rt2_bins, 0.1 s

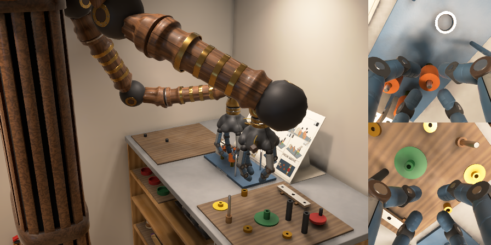R 541 -236 161, 0 0 -100, 0 100 0, 40, tips 0 -30 179, 30 0 179, 0 30 179, -30 0 179. L 657 89 79, 1 -2 -100, -18 -98 2, 42, tips 0 31 179, 31 0 178, 0 -31 178, -31 0 178. Base. Camera -222 -1219 826, 41 83 -36, 89 -45 -1

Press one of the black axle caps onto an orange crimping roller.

0 128 128 128 128 128 128 204 128 128 128 128 128 128 128 128 128 128 128 128 127 131 138 128 128 132 209 128 133 129 134 128 130 128 122 129 121 128 130 128 128 128
